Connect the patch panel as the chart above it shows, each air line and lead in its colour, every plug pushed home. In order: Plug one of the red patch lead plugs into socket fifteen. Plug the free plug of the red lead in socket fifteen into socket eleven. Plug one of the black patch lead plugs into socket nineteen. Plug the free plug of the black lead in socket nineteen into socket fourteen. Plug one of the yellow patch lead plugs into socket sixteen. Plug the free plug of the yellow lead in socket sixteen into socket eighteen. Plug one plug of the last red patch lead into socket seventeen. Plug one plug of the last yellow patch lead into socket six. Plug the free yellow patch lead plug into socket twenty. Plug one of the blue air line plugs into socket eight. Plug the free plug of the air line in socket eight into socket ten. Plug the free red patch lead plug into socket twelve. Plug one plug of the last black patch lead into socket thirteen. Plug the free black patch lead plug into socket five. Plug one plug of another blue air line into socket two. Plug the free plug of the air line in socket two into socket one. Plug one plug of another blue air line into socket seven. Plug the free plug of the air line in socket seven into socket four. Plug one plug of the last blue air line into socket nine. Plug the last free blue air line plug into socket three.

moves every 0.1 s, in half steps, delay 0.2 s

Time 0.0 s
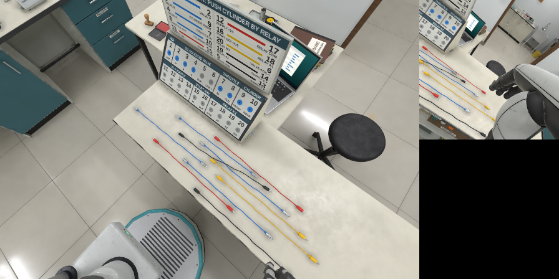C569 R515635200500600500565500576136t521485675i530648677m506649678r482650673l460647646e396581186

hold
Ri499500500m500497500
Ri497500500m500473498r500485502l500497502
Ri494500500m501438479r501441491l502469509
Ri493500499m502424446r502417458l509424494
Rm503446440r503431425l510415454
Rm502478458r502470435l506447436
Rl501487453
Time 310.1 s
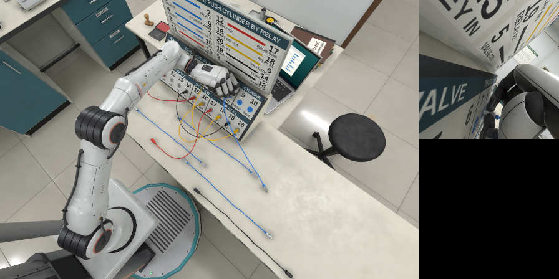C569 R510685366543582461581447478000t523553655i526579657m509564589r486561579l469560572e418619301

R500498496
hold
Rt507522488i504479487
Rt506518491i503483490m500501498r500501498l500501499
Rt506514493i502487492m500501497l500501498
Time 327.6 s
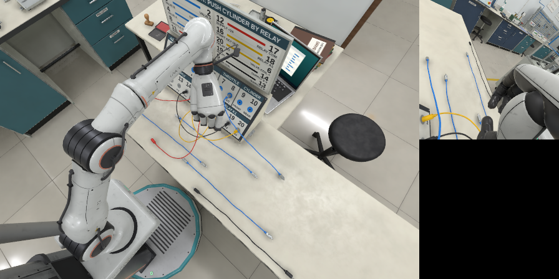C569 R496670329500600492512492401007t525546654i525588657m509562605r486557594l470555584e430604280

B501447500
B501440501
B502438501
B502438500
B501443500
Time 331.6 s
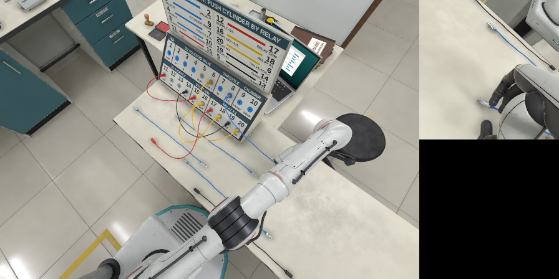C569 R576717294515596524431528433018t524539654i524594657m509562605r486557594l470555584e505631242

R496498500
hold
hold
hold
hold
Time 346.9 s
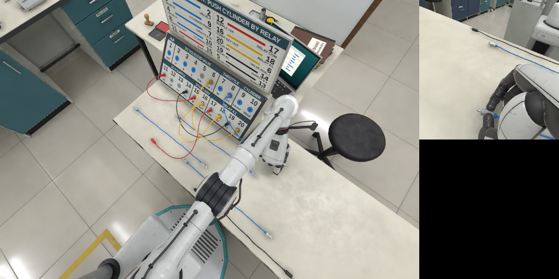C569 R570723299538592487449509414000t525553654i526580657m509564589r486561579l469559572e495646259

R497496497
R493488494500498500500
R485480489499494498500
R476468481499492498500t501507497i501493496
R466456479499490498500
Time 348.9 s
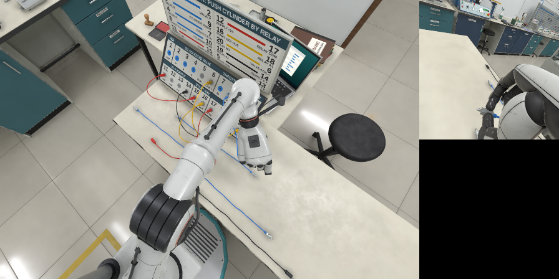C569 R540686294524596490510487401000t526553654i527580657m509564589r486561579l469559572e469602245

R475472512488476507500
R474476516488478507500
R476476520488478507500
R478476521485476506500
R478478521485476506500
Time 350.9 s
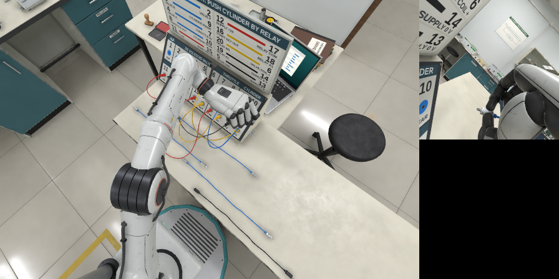C569 R522671328537583459579449466000t525553654i526580657m509564589r486561579l469559572e453613261

R512542549497486499500
R512534536500490500500
R507522523500492500500
R504508509
Rt502513494i502488493
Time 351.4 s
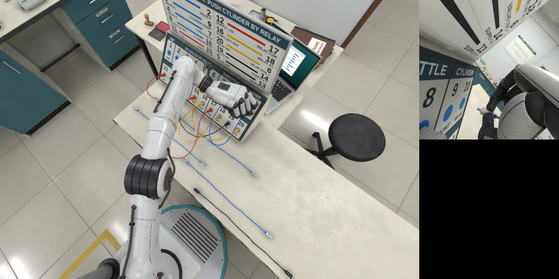C569 R525680340542581459582447478000t525553654i526579657m509564589r486561579l469559572e453624269

Rt502511495i502489494
Rt501507497i501493497m500500499r500501499l500500499
R501498497502500499500t501506497i501494497r500500499
Rl501500500
hold
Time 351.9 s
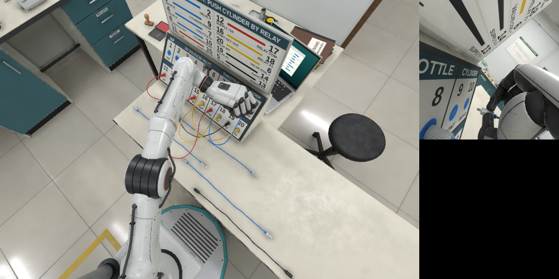C569 R525681341542581460582447478000t525553655i526579657m509564588r486562579l468559572e453624269

hold
R502500499
R505502502
R507502506
R507504508
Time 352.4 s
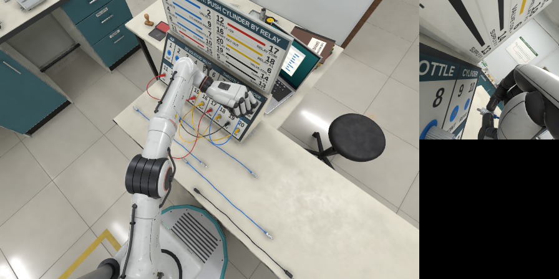C569 R526681341542581460582447478000t525553655i526579657m509564588r486561579l469559572e453625269

R507504508500500500500
R508504505
R506502504500502500500
R503500503
R503500501
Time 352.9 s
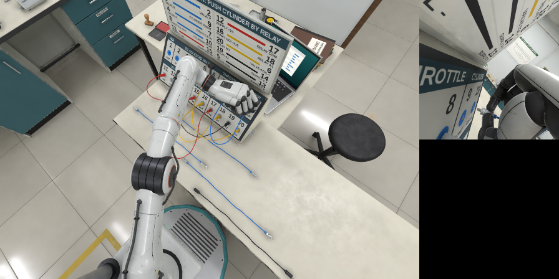C569 R528682344542581459582447478000t525553655i526579657m509564588r486561579l469559572e454630272

R501498497
hold
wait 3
R500498496
R502498495
hold
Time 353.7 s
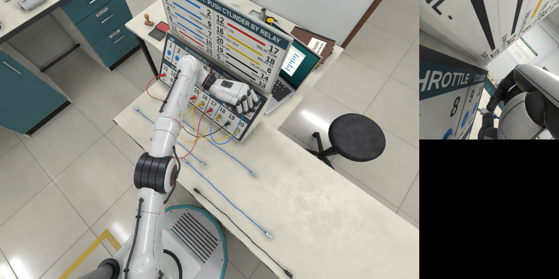C569 R528683344542581459581446478000t525553655i526579657m509564588r486561579l469559572e455631272

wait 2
Rt501510496i502491495m500500501r500500501
R501498497t501511495i502490494
R502498499i502489494
R504500499r499500500
R504500499
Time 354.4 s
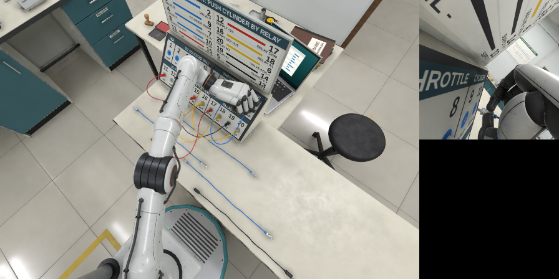C569 R528683344542581459581446478000t525553655i526579657m509564589r486561580l469559572e455631272

R502500499
R503500501
R502502499
R502500499
R502500499
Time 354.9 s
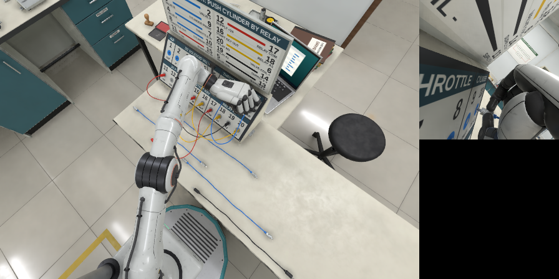C569 R529683345542581459581447478000t525553655i526579657m509564589r485561580l469559572e455633273

Rt502513494i503488494
Rt502515493i503486492
Rt502517491i503483490
Rt503519489i503481488
R501498497t503519490i504481489r500500499
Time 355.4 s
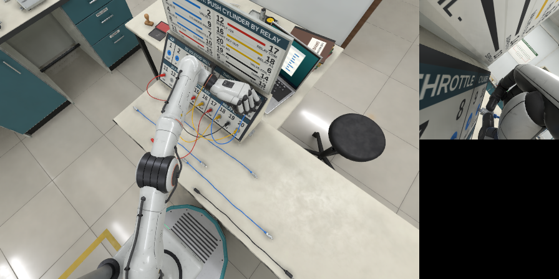C569 R529684345542581459581446477000t525553655i527580657m509564589r485561580l469559572e455633273

Rt502515493i503485492m500500499r500501499l500500499
Rt502511495i502489494
R502498499t503513493i503486492
R503498501i502487493
R503500501i503486492
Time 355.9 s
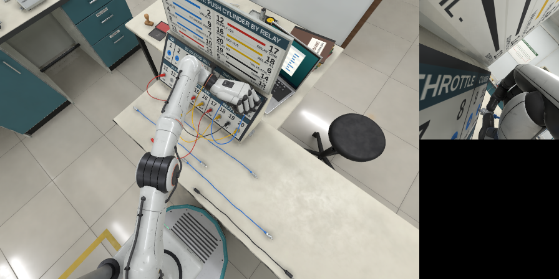C569 R529684345542581459581446478000t525553655i526579657m509564588r485562579l468559571e455634273

R503500501t503516492i503484491l501500501
R503500501t503518490i504482489m500500501
R503500501t504521489i504480488
R503502501t505523487i505478486
R503502501t505524486i505477485
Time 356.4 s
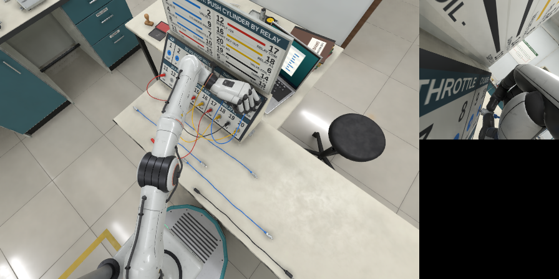C569 R530684346542581459581447478000t524553655i526580657m509564589r485562579l468559572e455635274

R503502503
R505502502
R505504502
hold
R503502501
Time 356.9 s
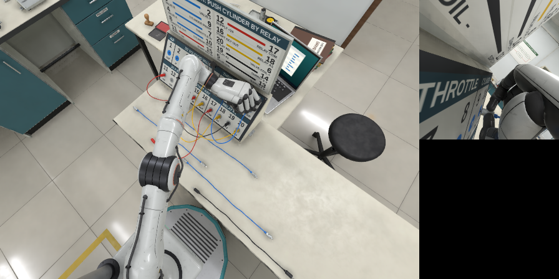C569 R530684346542581459581447477000t524554655i526580657m509564589r485562579l468559572e456637274

R503504501
R504504500
R504504500
R505504502
R505506502
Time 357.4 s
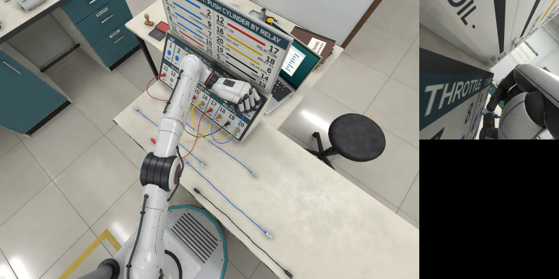C569 R530685347542581459581446477000t524554655i526580657m509564589r485562579l468559572e456638275

R505506502
R505506502
Rt505523487
hold
hold
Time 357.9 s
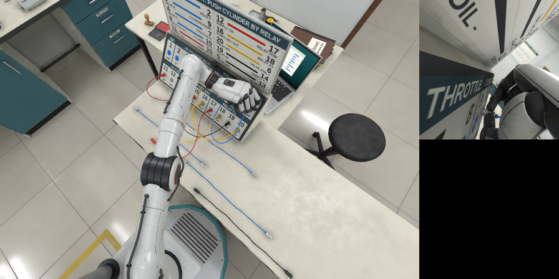C569 R530685347542581459581446477000t523554654i526580657m509564589r485562579l468559572e456639275

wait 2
R504504499
R503504497
R500502496
R500500496
R500498494
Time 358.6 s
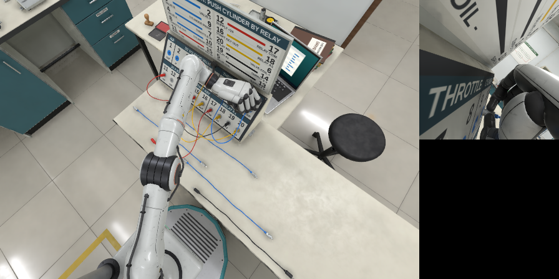C569 R530685347542581459581446477000t522554654i526580657m509564589r485562579l468559572e456638275

R499496492
hold
hold
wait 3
R500498496
hold
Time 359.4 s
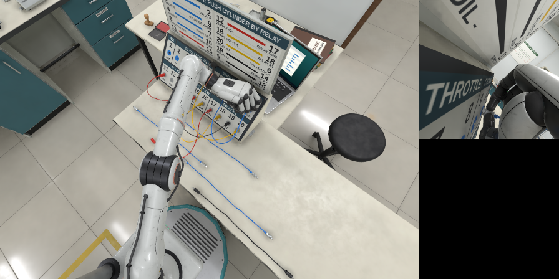C569 R530685347542581459581446478000t523554655i526580657m509564589r485562579l468559572e456637274

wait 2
Rt503515493i503485492
Rt500503499i500497499
Rt500499500i500501500l500500501
Rt500498500i499502500l500500501
Rt500498500i500502500l501500500
Rt500497500i500502500l501500500
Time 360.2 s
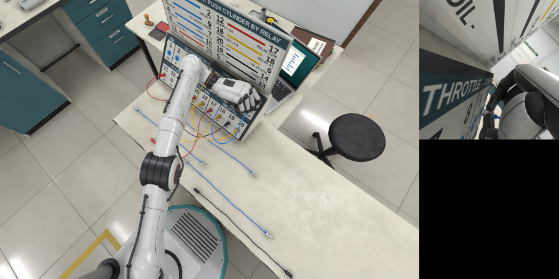C569 R530684347542581459581446478000t524552655i526582658m509564589r485562579l468559572e456637274

Rt500493500i499507499m500499505r500498503l501498503
Rt501493500i499507499m500498510r500498504
Rt501497500i499504500m500497511r500497509l501497508
Ri499500500m500499509r500499504l501499505
Ri500499500m500500503r501497506
Rt500501500m500500503r500498505l501500502
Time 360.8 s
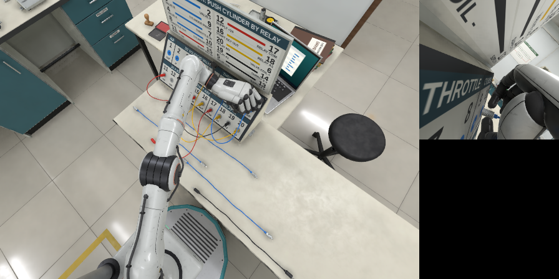C569 R530685347542581459581446478009t524545655i525589657m509562598r486559584l469557576e456637274

Rm500500503r500498505l501500502
Ri500499500r500500503l500500502
Rr500501502l500500503
R494492496
R483478494
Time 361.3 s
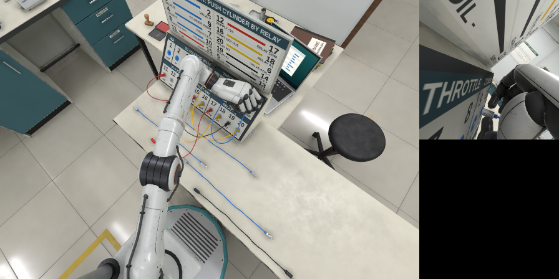C569 R530685347542581459581446478007t525546655i525588657m509561605r486557593l469556582e456637274

R472462494l501499501
R465446492
R461444483501500504500
R469450465505500509500
R479462450509502512500
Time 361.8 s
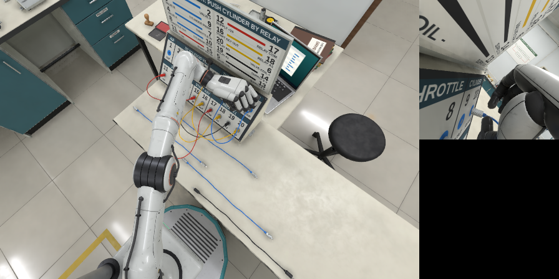C569 R525678346542581459581446478007t525546655i525588657m509561605r486557594l470555584e453632273

R487470439512504515500
R489476433515504516500
R494480427515504518500
R495484425516502520500
R498488423517500521500
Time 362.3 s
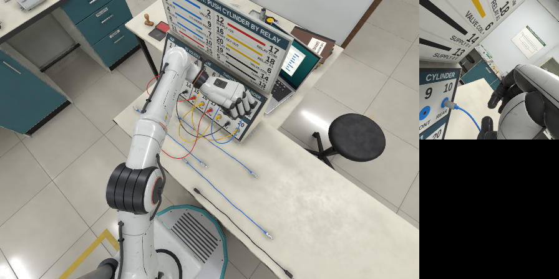C569 R518668332532590469587459471007t525546655i525588657m509561605r486557594l470555584e451604253

R498492423515498522500
R500498427513496523500
R501500429511492524500
R505502434509490522500
R506504438509490522500
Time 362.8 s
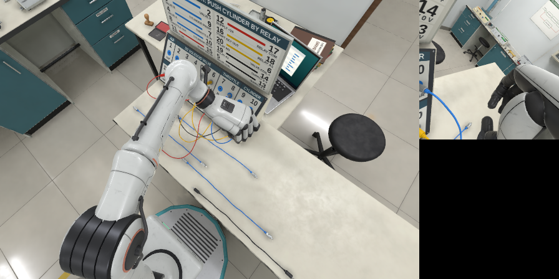C569 R516667314515597482593480469007t525546655i525588657m509561605r486557594l470555584e451589233

R506506442509488522500
R507506441509486522500
R506508442508486521500
R504510445507488519500
R507510446507486519500
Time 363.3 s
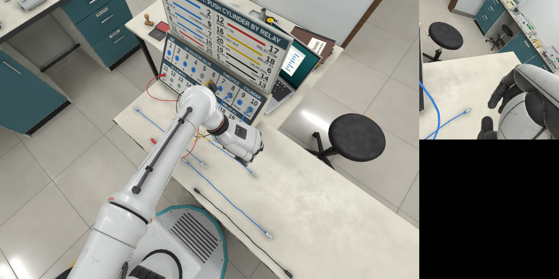C569 R517670298495599491598503479007t525546655i525588657m509561605r486557594l470555584e449581212

R508512448508486521500
R507512446508486521500
R507510450506488517500
R505506464505490513500
R503504480503494507500
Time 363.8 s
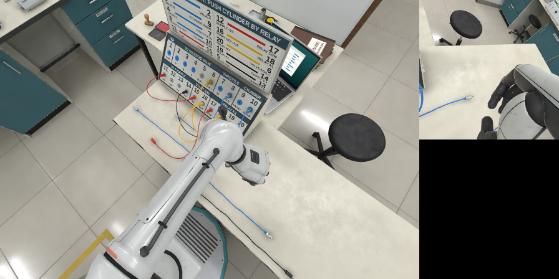C569 R517674283475597497597525496007t525546655i525588657m509561605r486557594l470555584e444578197

hold
R500500496
hold
hold
R500498500
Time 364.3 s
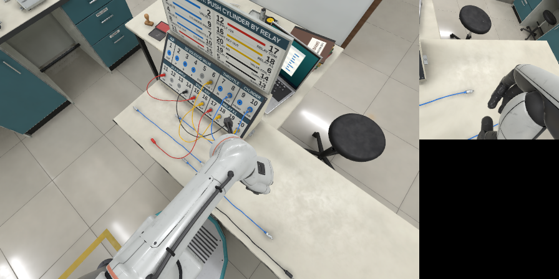C569 R517675279470595498595530500007t525546655i525588657m509561605r486557594l470555584e444578196

hold
R500500500
hold
R500500500
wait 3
B500503500
B500509500
B500517500
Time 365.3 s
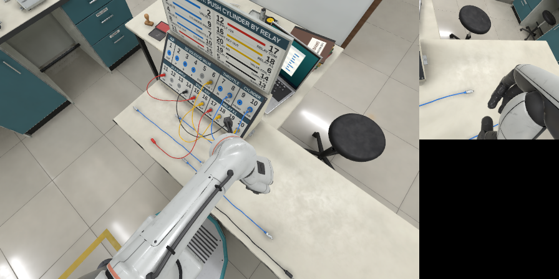C569 R517675280470595498596530499007t525546655i525588657m509561605r486557594l470555584e443578196

B499525500
B498532500
B498538500
B499545499
B498551499
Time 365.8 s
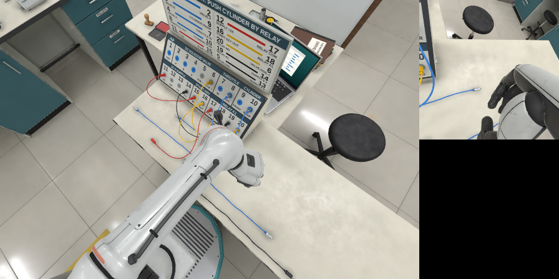C569 R509675286470595498595530499007t525546655i525588657m509561605r486557594l470555584e435578203

B498556500
B498560500
B498563500
B497566500
B497568499
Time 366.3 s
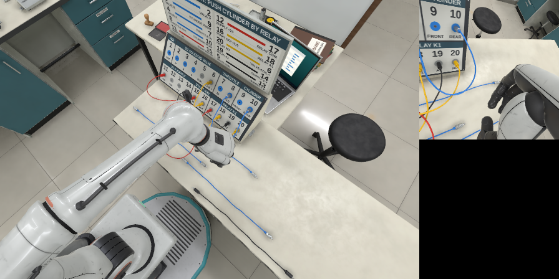C569 R486675304470595498595530499007t525546655i525588657m509561605r486557594l470555584e413578221

B497571499
B497570500
B497570500
B498570500
B498566500
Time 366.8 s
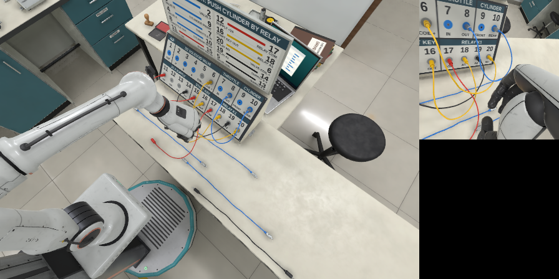C569 R457675327470595498596530499007t525546655i525588657m509561605r486557594l470555584e383578244

B497563499
B497559499
B498555500
B498550500
B498544500
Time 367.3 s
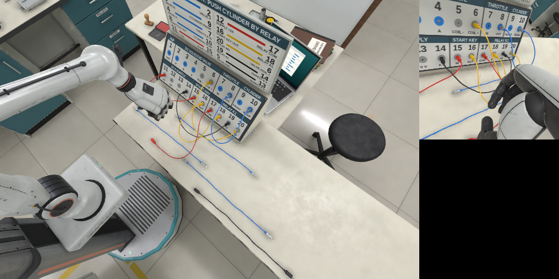C569 R426675350470596498596529499007t525546655i525588657m509561605r486557594l470555584e350578269

B499537500
B499530500
B499523500
B500516500
B500508500
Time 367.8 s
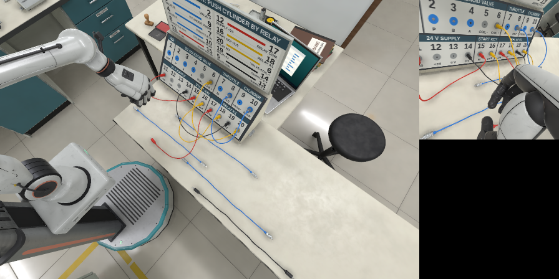C569 R410675364471596497596529499007t525546655i525588657m509561605r486557594l470555584e335578281

hold
hold
hold
hold
R502512484503494501500
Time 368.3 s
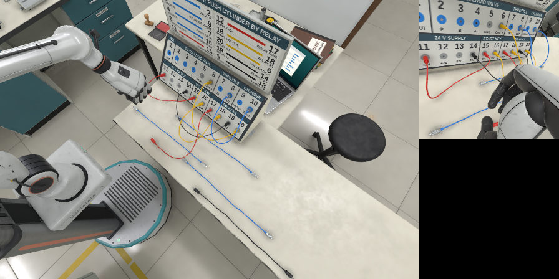C569 R407675365470595498596530499007t525546655i525588657m509561605r486557594l470555584e333578282

R507528469504486500500
R511540455509480501500
R514548447511476500500
R515550443511474500500
R514548447511476500500
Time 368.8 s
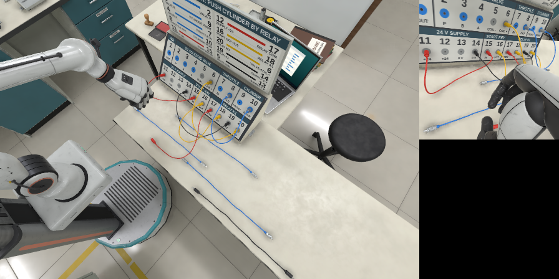C569 R409682358470595498595530512007t525546655i525588657m509561605r486557594l470555584e330578278

R512542453511480500500
R510538460511482500500
R509532467510484498500
R506528470510486498500
R504524473512490498500
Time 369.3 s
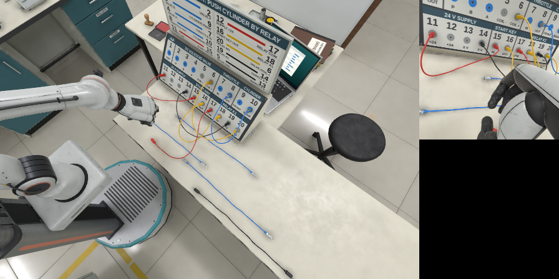C569 R412693347469595501590529533007t525546655i525588657m509561605r486557594l470555584e328578277

R504522477512492498500
R503520480510492498500
R504518481510492498500
R504516483511492500500
R502516484511492500500
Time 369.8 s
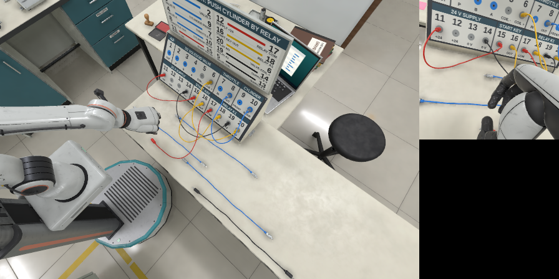C569 R414701340470595507585524547007t525546655i525588657m509561605r486557594l470555584e328578277

R501516487510494498500
R501516487510494498500
R501516487511494500500
R501516487513494499500
R501516487513494499500
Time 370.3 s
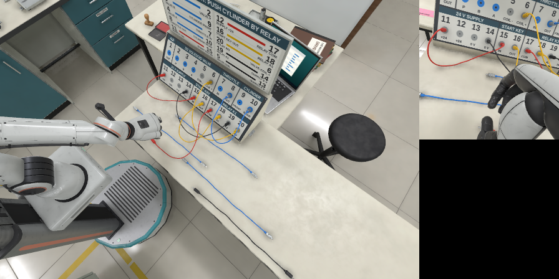C569 R414705337470594515582518555007t525546655i525588657m509561605r486557594l470555584e332578279

R501516487513494499500
R501518487513494499500
R501520487515494499500
R501526487515492499500
R503532486515492499500
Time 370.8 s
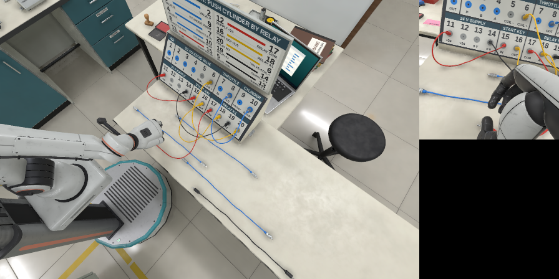C569 R415710334469592524578510561007t525546655i525588657m509561605r486557594l470555584e339579280

R501544487513494499500
R501552491508496499500
R500548494504498500500
R499534498
R498518501
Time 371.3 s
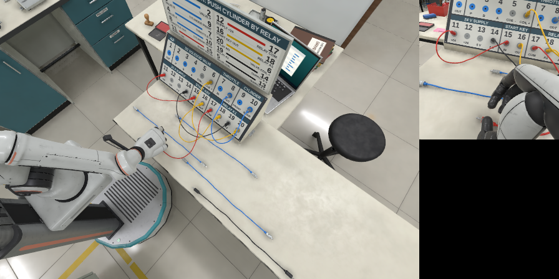C569 R415721331468589532574502567007t525546655i525588657m509561605r486557594l470555584e355582280

hold
hold
hold
R499502498499500498500
R499504498
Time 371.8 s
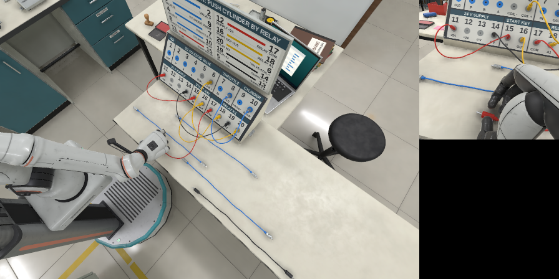C569 R415724331468589533574502567007t525546655i525588657m509561605r486557594l470555584e358583280

R499504498501500497500
R499506498
R500508500
R500506500
R500504500
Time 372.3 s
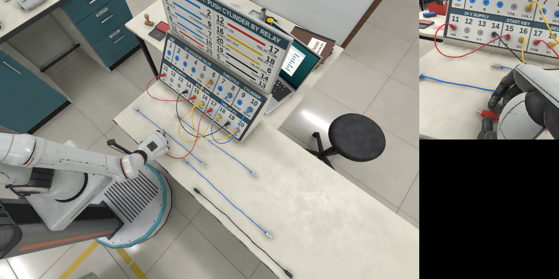C569 R415726331469589533574501567007t525546655i525588657m509561605r486557594l470555584e359583280

R500502500
R500502500
hold
hold
hold
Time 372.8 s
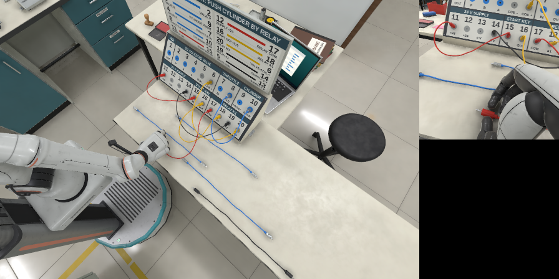C569 R415727331469589533574501567007t525546655i525588657m509561605r486557594l470555584e360584280

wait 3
R498502501
hold
R499502498
R499502498
hold
hold
Rt500505500i501495500
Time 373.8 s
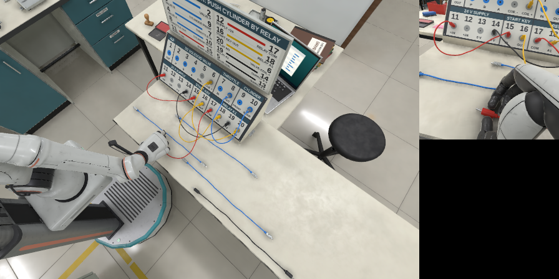C569 R415728331470589533574501567007t525546655i525587657m509561605r486557594l470555584e361584280

hold
Ri500495500
Rt499503500i500495500
Rt500498500i500499500
Rt500500499i501498499m500500499r500500499l500501499
Rt500503498i500496498m500500496r500500496l500501497
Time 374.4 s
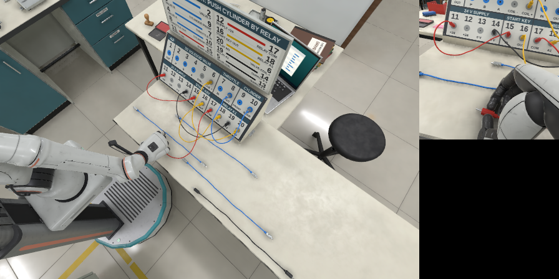C569 R415728331470589533574501567000t525551655i526582657m509561605r486557594l470555584e361584280

Rt500505497i500495497m500500495l501500496
Rt500503498i500497498m500500495r500500496l501501496
Rt500503499i500498499m500500495r500500496l501501496
R500498500t500502500i500498500m500500496r500500496
Rm500501496r500501496l500501497
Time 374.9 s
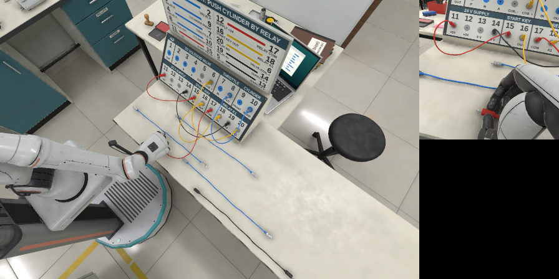C569 R415728331470589533574501567000t525551653i526580656m509562598r486557588l470557579e361584280

hold
R500496500t501504499i501496498r500502498
R500492500t501506498i501494497m500501498r499502498l500501498
R498488501m500501497r499501497l500501497
R498484501t500507498i501494497m500501496r499501497
